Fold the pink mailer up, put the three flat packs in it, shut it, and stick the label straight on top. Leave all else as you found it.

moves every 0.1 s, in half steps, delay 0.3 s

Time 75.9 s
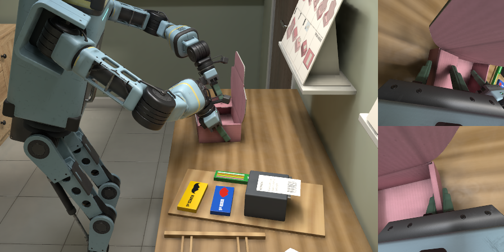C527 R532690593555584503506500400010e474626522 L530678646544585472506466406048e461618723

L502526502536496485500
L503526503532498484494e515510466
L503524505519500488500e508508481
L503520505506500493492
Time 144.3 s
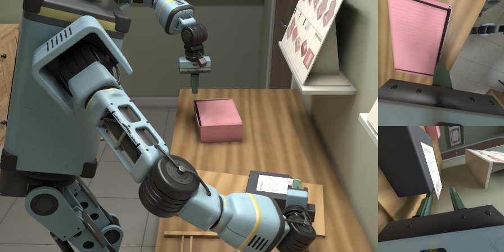C527 R568670488523513596503401513036e489625428 L502658624500600500400500491000e450569670

R500500500500500500495
hold
R500500500500500500495
hold
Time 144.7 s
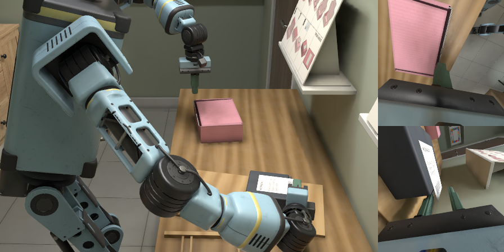C527 R568670488524513596503401513031e489625428 L502658624500600500400500491000e450569670

R500500500500500500495
hold
R500500500500500500495
hold
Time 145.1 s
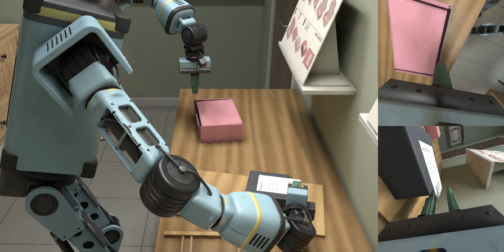C527 R568670488523513596503401513021e489625428 L502658624500600500400500491000e450569670

R500500500500500500495
hold
R500500500500500500497
hold
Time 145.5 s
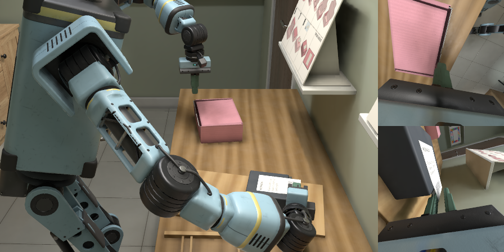C527 R568670488523513596503401513011e489625428 L502658624500600500400500491000e450569670

R500500500500500500497
hold
hold
hold
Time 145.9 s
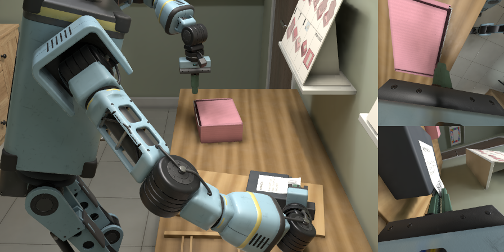C527 R569670488524513596503401513000e489625428 L502658624500600500400500491000e450569670

R498486498
R499472494
R497456483499500494500
R491446484498500489500
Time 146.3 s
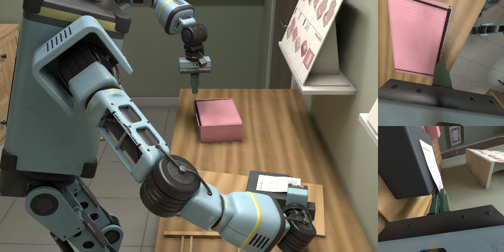C527 R568669488523513596503401513000e489625428 L502658624500600500400500491000e450569670

R483444513499498487500
R477452552499494487500
R472472582502492492500
R473488598503492497500
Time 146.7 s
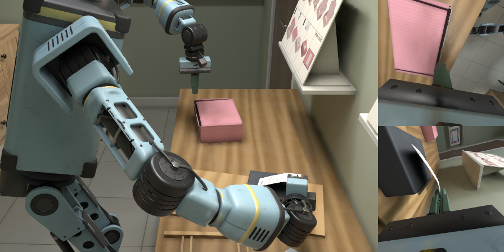C527 R566658487524513596497401514000e485618421 L502658624500600500400500491000e450569670

R472496604503492497500e515514517
R474492603503492497500
R474494603503492497500
R472494604503492497500
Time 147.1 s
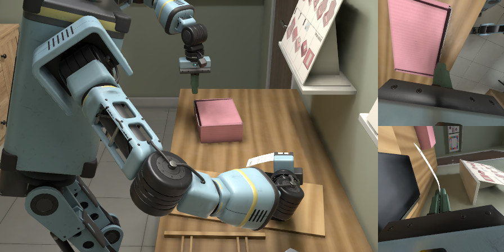C527 R560654508518510598491401512000e486619422 L502658624500600500400500491000e450569670

R472494604503492497500
R474496603502492498500
R476498603502492498500
R475502605503492497500
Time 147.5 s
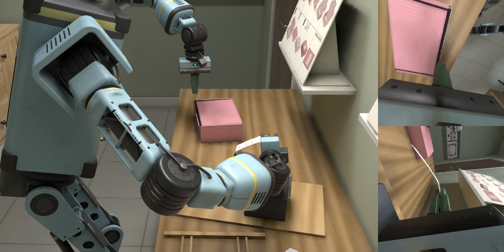C527 R554653531512508599488401509000e491625430 L502658624500600500400500491000e450569670

R475502605503492497500
R478504604503494497500
R480506602503494497500
R480508602503492497500
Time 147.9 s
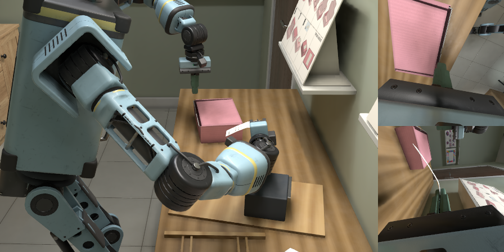C527 R548653554506505600486401506000e497631442 L502658624500600500400500491000e450569670

R480508604502492498500
R480508604502492498500e523512585
R480510604501494496500
R482510603501494496500
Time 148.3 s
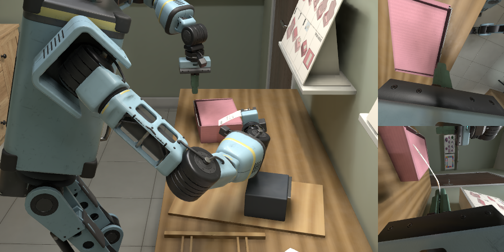C527 R544654577501503600483401503000e502637460 L502658624500600500400500491000e450569670

R481510600503492497500
R482508594503494497500
R487506571500496498500
R492504545500498500500
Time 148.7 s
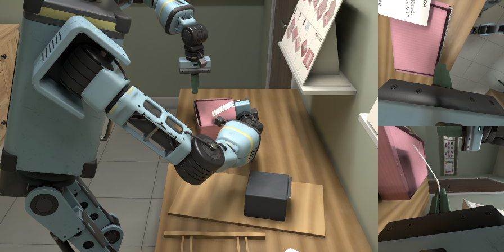C527 R540656600494501600481402500000e504639481 L502658624500600500400500491000e450569670

R495504523500498500500
R498502510
hold
hold
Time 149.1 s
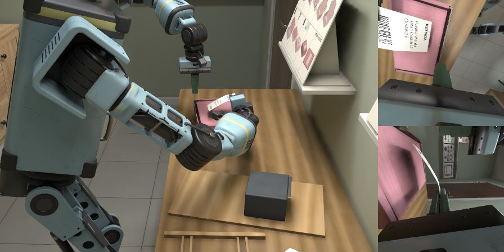C527 R537658612492500600480402498000e503640493 L502658624500600500400500491000e450569670

R498514500 L517508489
R496526501 L534516477
R496530501 L541520470
R497528503 L543520470
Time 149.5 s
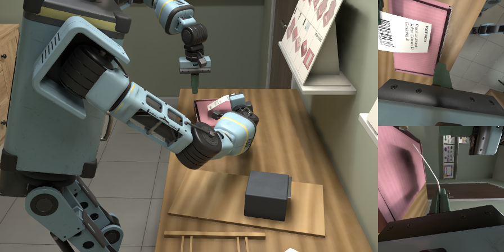C527 R537659612492500600479402499000e503640493 L504658623500600500400500491000e452570669

R495530503500498500500 L538528473
R493530503 L531538478500502498500
R495526503 L519542488e525520477
R497522503 L507542495500500500500
